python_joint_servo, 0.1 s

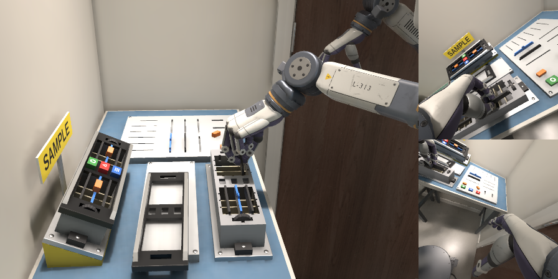R joints 15 12 -49 126 22 -94 21, 332 44 138, -20 3 -98, 71 69 -13, 96, tips 15 -12 123, 21 106 124, 4 106 125, -13 107 122, -28 104 102. L joints -48 13 29 134 0 -64 56, 229 463 66, 8 1 -100, -51 -86 -5, 0, tips 15 -40 124, 24 -54 125, 7 -54 125, -10 -42 56, -22 -41 51. Torso joints 831. Base. Camera -352 943 470, 74 -51 -44, -56 -83 1
right.servo_j([0.266, 0.208, -0.862, 2.199, 0.386, -1.644, 0.361])
right.gripper.move(0.096)
right.move_thumb(0.015, -0.012, 0.123)
right.move_index(0.021, 0.106, 0.124)
right.move_middle(0.004, 0.106, 0.125)
right.move_ring(-0.013, 0.107, 0.122)
right.move_little(-0.028, 0.104, 0.102)
left.servo_j([-0.846, 0.223, 0.510, 2.340, 0.000, -1.119, 0.975])
left.gripper.move(0.000)
left.move_thumb(0.015, -0.040, 0.124)
left.move_index(0.024, -0.054, 0.125)
left.move_middle(0.007, -0.054, 0.125)
left.move_ring(-0.010, -0.042, 0.056)
left.move_little(-0.022, -0.041, 0.051)
torso.move(0.831)
base.move(0.000, 0.000, 0.000)

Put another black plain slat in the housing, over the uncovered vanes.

right.servo_j([0.266, 0.209, -0.863, 2.200, 0.386, -1.644, 0.361])
left.servo_j([-0.851, 0.220, 0.512, 2.332, 0.007, -1.105, 0.976])
left.move_thumb(0.016, -0.050, 0.120)
left.move_index(0.023, -0.049, 0.123)
left.move_middle(0.006, -0.049, 0.123)
left.move_ring(-0.011, -0.042, 0.056)
left.move_little(-0.021, -0.041, 0.052)
